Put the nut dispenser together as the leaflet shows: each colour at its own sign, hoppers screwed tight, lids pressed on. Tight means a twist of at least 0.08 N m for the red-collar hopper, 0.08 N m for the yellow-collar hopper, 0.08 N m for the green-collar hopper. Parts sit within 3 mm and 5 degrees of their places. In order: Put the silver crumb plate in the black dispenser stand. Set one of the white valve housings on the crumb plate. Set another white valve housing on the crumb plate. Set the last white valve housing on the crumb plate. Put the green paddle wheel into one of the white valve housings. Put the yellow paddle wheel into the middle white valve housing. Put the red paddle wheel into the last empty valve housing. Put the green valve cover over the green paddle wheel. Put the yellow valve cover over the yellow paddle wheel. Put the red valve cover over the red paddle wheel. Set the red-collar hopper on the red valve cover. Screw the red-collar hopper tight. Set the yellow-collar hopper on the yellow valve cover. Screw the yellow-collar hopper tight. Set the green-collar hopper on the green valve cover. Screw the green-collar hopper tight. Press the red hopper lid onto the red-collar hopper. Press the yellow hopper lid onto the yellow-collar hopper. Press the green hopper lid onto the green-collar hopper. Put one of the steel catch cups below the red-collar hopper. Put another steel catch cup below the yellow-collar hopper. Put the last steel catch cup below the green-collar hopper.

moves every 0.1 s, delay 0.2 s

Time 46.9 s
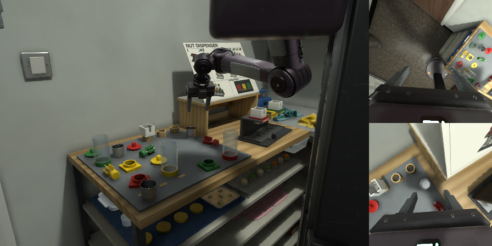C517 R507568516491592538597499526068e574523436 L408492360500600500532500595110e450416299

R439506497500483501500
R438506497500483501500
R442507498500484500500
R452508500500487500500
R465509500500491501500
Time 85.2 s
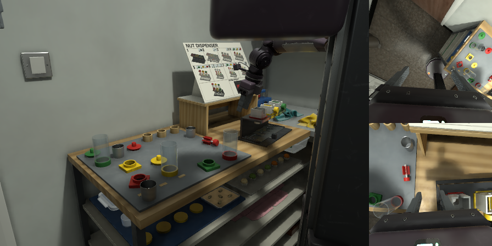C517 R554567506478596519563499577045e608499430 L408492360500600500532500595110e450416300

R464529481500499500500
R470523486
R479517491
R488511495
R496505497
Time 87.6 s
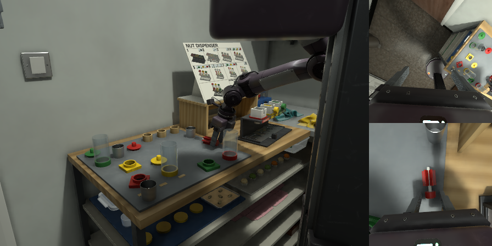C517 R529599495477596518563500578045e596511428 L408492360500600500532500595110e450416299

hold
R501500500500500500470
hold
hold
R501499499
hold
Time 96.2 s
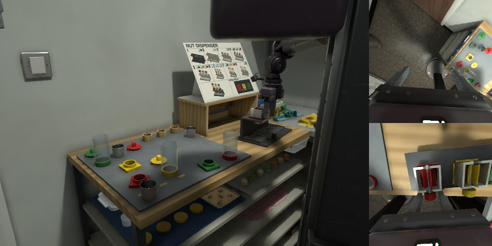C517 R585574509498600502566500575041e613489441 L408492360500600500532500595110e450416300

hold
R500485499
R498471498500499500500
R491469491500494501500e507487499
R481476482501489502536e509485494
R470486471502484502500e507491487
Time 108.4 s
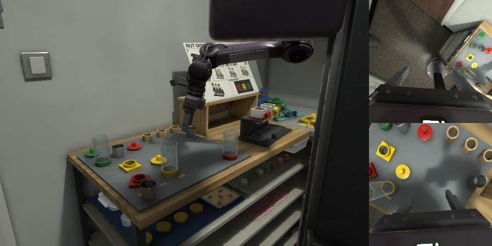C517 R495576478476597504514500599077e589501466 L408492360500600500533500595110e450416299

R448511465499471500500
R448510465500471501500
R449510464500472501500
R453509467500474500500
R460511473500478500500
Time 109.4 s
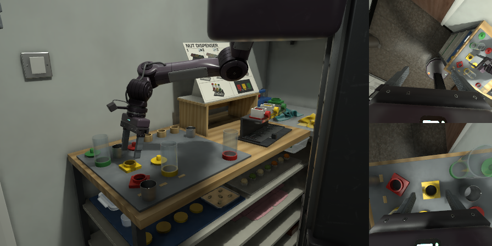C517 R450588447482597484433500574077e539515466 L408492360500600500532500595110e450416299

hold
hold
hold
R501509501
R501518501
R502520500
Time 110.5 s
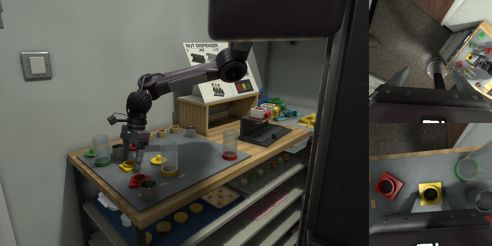C517 R450599447483597483432500574077e537516465 L408492360500600500533500595110e450416299

hold
R501500500500500501471
R501499500
hold
hold
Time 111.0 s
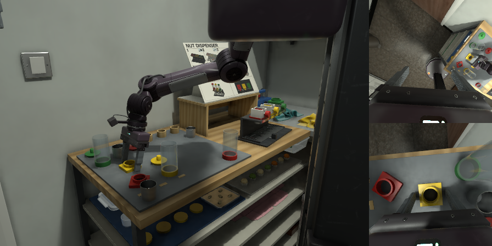C517 R450600447482597483432500573077e537516464 L408492360500600500532500595110e450416299

hold
hold
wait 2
R504487502500503500500
R510476505500507500500
R525473514500515500500e527499505
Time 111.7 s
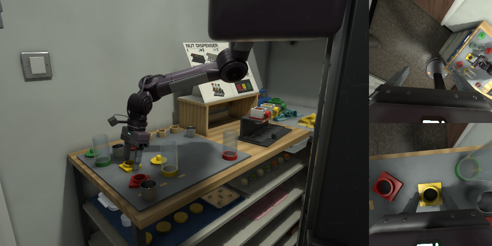C517 R450599447482597483433500574057e537516464 L408492360500600500532500595110e450416299

R540476522500523499500
R550480527499528500500
R554484530499531500500
R554485532500532500500
R552484533500533500500e551481499
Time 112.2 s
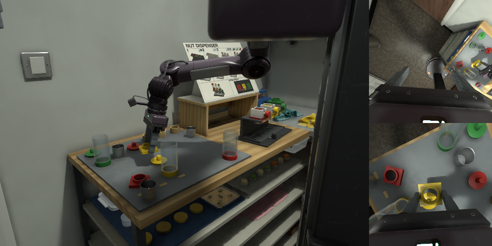C517 R468586458476597491466500594057e557514468 L408492360500600500533500595110e450416299

R553484532500533499500e549480494
R554484532500532499500e546478490
R555485531500532500500e544479484
R555487530500533500500e540483477
R555487530501533499500e533487473
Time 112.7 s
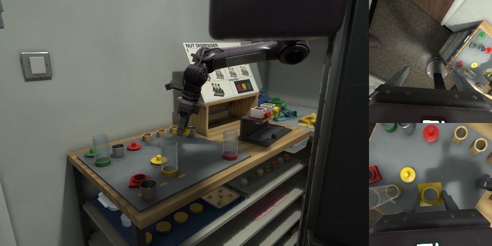C517 R496577477476597506527501596057e587502467 L408492360500600500532500595110e450416299

R555485531501533499500
R554486530500532500500
R554487529500532500500
R554486530500533499500
R554485530500533499500
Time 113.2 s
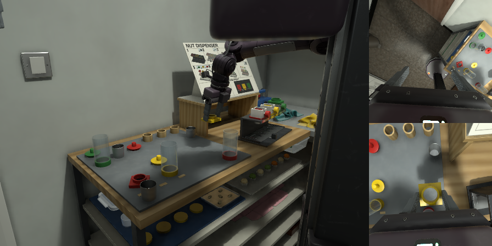C517 R526570494484597519578501563057e605494453 L408492360500600500532500595110e450416299

R555485529500533499500
R554485529500532500500
R555487530500533500500
R556490531500533499500
R555493531500533499500
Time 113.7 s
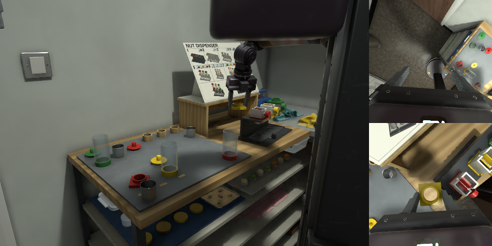C517 R555562512498597524600501506057e611492444 L408492360500600500532500595110e450416299

R554496531500533500500e499494515
R549499528500529500500
R542502525500525499500
R530506517501518499500
R519508510501511499500
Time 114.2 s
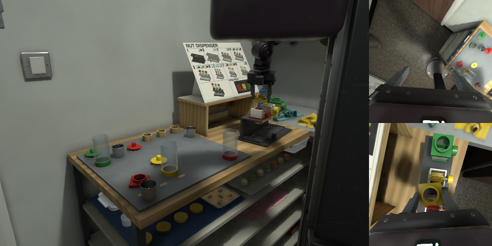C517 R583560529512597520586500449057e610489449 L408492361500600500533500595110e450416300

R511506504501506500500
R506503502500504500500
R503501500500502500500
R501500499
hold
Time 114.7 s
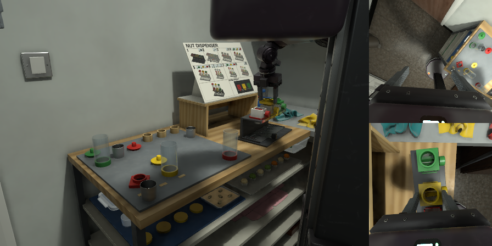C517 R591563534516597518576500434057e609489453 L408492360500600500532500595110e450416299

hold
hold
hold
R501499498
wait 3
R500501498
R500503497
R500504498
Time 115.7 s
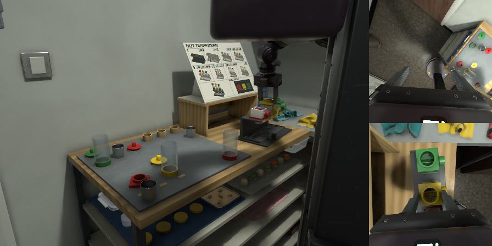C517 R591563534516597519576500434057e609490453 L408492360500600500532500595110e450416299

R500504499
R500505499
R501507499
R501507499
hold
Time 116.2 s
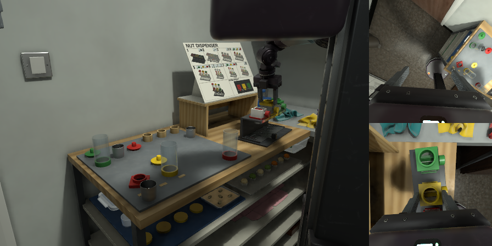C517 R591564534517597519575500434057e608490452 L408492360500600500533500595110e450416300

R501505499
hold
hold
hold
R501499499500500500500
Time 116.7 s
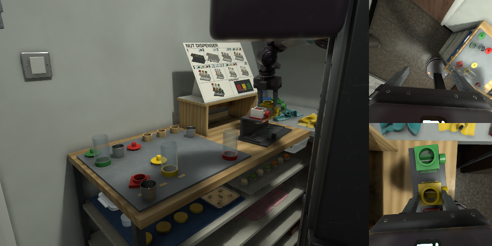C517 R591566534516597518576500435057e608490452 L408492360500600500533500595110e450416300

hold
hold
hold
R500499498500500500516
hold
hold
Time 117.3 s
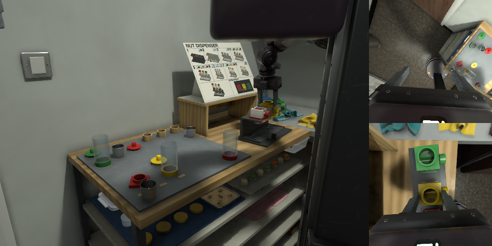C517 R591566534516597518576500435057e608490453 L408492360500600500532500595110e450416300

hold
hold
R501499499
hold
R499490498501499500500
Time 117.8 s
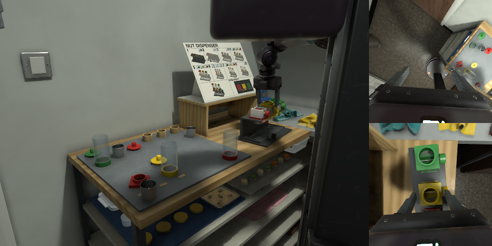C517 R591566534516597518576500435073e608490453 L408492360500600500532500595110e450416299

R497477496501498500500
R488478488500493500500
R475488478500487500504
R463496468500481500500
R456501461500477500500e508495483
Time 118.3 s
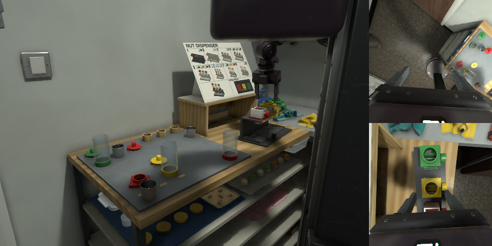C517 R587559530514597520581500441073e609489451 L408492360500600500532500595110e450416299

R452504457500475500500e510490486
R451505455500475500500e507495487
R452505457500475500500
R452505459499475501500
R452504459499474501500
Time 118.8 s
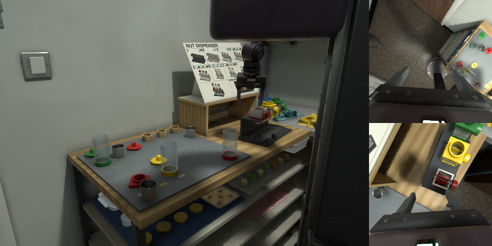C517 R562560508505597525598500481077e613488442 L408492360500600500532500595110e450416299

R452503457500474500500
R452504457500475500500
R452505458500475501500e490506518
R452504459500475501500
R452503458499475501500
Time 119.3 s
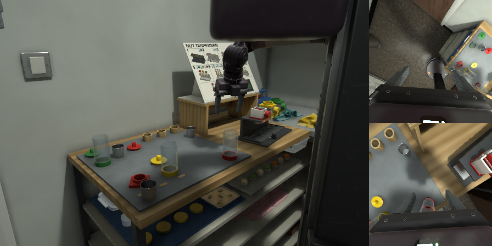C517 R535563485493597524596499529077e612491443 L408492360500600500533500595110e450416300

R453504458499475501500
R453506459500475500500e465515541
R453507460500475500500e454512550
R454507462499475500500e448517540
R455506461499475500500e446530516
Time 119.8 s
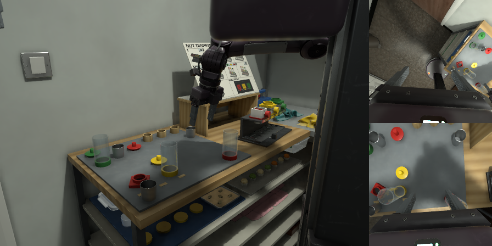C517 R509566462483597518571499571077e599498459 L408492360500600500532500595110e450416300

R454504459499476500500e442533505
R453502457499476501500e435523509
R453502458500475501500e433513512
R456512461500476500500e442507508
R460526465499479500500e460506498
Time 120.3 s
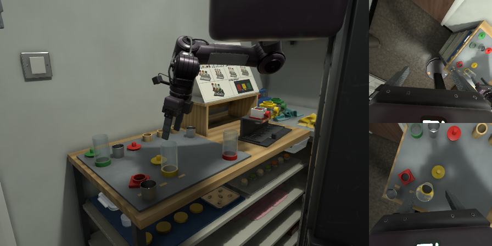C517 R483569440476597508531500595077e568510470 L408492360500600500532500595110e450416299

R468534472499483500500e475506493
R476535477499487500500
R484529484499491501500
R490521490499494501500
R495512495499497501500
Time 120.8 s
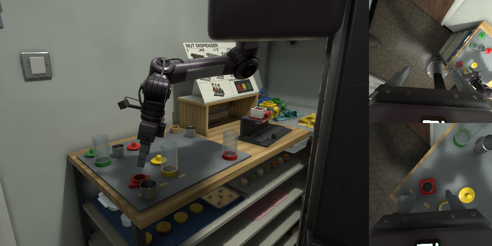C517 R465584424476597500498499600077e547514469 L408492360500600500533500595110e450416299

hold
hold
hold
hold
hold
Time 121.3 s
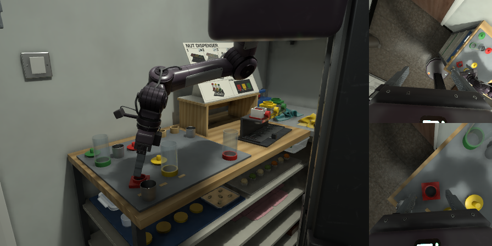C517 R463589422476597498494500600077e545514468 L408492360500600500532500595110e450416299

R501500501
hold
hold
R501501500
R501509500
R501518500
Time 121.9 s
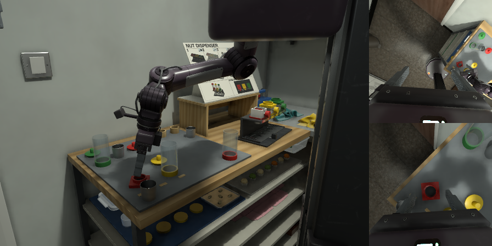C517 R463589422475597498494500600077e545514468 L408492360500600500532500595110e450416299

R500521500
R500519499
R500514499
R500509499
R501504500
